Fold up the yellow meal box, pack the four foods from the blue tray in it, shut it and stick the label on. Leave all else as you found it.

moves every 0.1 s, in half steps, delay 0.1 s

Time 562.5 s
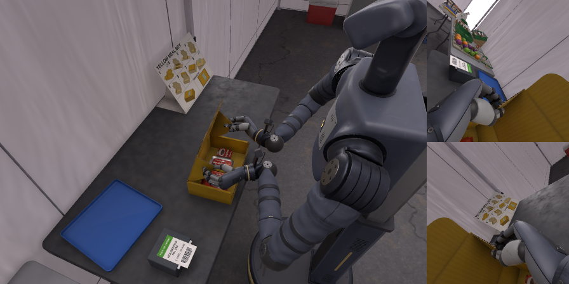C547 R509702464401508509509502600001t515539625i521554626m504554626r487552622l473549609e609684488 L489702405415509553553498585002t515462624i521445625m505445627r487448622l473451609e540695324

R508514492 L513510501
R512518491 L515514500e521508495
R514520490 L516516500e528510495
R514522490 L517518502e526508498
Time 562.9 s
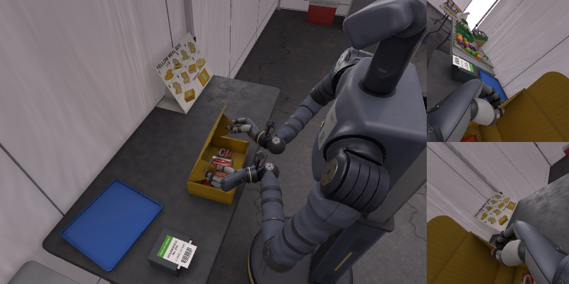C547 R512704463401508509509502600001t515539625i521554626m504554626r487552622l473549609e610684487 L491705404416509553553498585001t515462624i521445625m505446626r487448622l473451609e542696323

R514522490 L515518502
R512522491 L515520500
R510522491 L515520500
R508520490 L511518501
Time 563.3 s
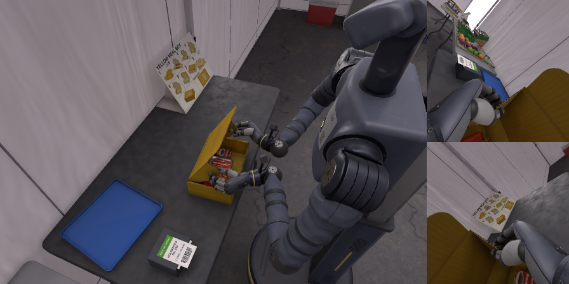C547 R515708462401508508509502600000t516539625i521554626m504554626r487551621l473549609e612685486 L494709403416509553553498585001t515462624i521445625m505446626r487449621l473451609e547698322

R506520490 L511518501
R506520492 L511518501
R504518493 L509516504
R502514493 L507514504
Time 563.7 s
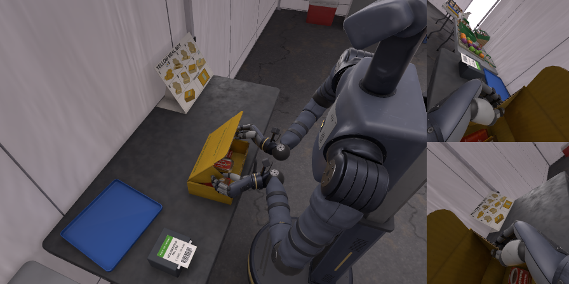C547 R517712461401509509509502600000t516539624i521554626m504554626r488551621l473549609e613686485 L497712402416509553553498585001t515462624i521445625m505447626r487449621l473451609e549698322

R499510494
hold
R497502497
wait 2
Rt500509497m500495498 Lt501494499i500503499m500506497
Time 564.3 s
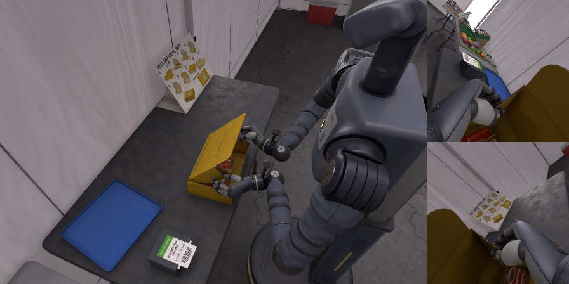C547 R518713461401509508509502600000t516539624i521554626m504553626r488551621l473549609e614686485 L497714402416510553553498585001t515462624i521445625m505447626r487449621l473451609e550698322

Lt500498500i500501500m500502499
Lt500501500i500499500m500499500r500499500l500499500
Lt500502500i500498500m500498500r500497500l500497500
Lt500504500i500497500m500497500r500496500l500496500
Lt500505500i500496500m500496500r500495500l500495500
Lt500512500i500488499m500489499r500484500l498482500
Lt500519500i500479499m500476498r500481500l498476500
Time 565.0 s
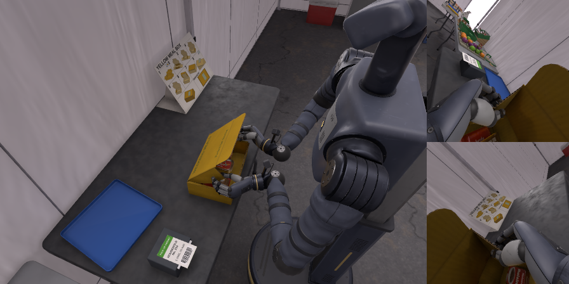C547 R518713461401509508509502600000t516539624i521554626m504553626r488551621l473549609e614686485 L497714402416509553553498584009t515465624i521441626m505443626r487445621l473447609e550698322

Rr501500500 Lt500521500i499475498m500470497r500477500l499477501
Lt500514500i500485500l500487500
Li500495501m500494500r500490500l502490499
Li500501501m500504501
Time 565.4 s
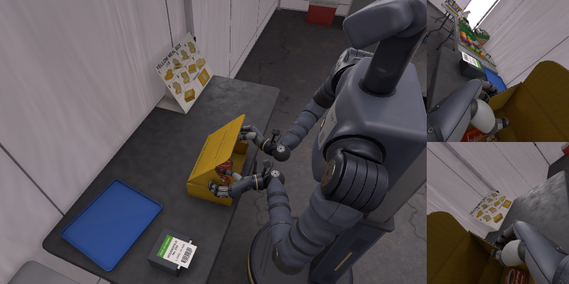C547 R517713461401509508508502600000t515538625i521553626m504553626r488551621l473549609e614686485 L497714403416509554554498584056t515486624i521416624m505413624r487421621l471421610e549698322

Lt500501500m499506502
Li500501500
hold
L501500498
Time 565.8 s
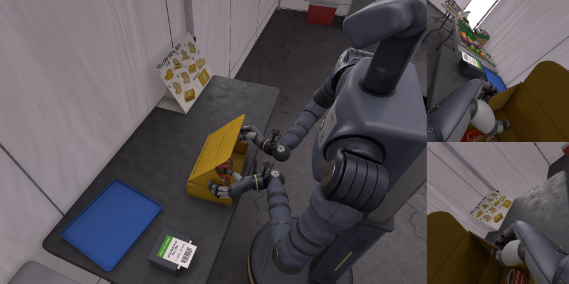C547 R517713461401509508508502600000t515538625i521553626m504553626r488551621l473549609e614686485 L497713403416509554554498584056t515489624i521417625m504417625r487417621l473415609e549698322

Rr499500500 L501498498
L503496497
R500502498 L503496495
L504498493
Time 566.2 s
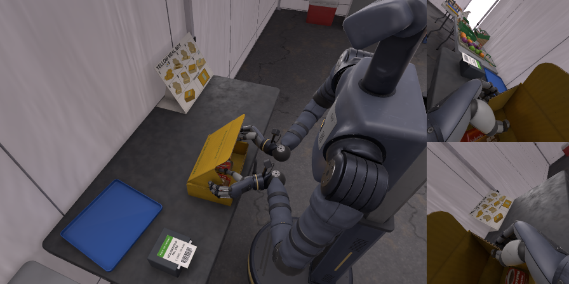C547 R517713461401509508508503600000t515538625i521553626m504553626r488552621l473549609e614686485 L498713402416509554554498584056t515489624i521418625m504418625r487417621l473415609e550698321

R500500498 L505498495
L503498497
hold
hold
L516496490496502499500
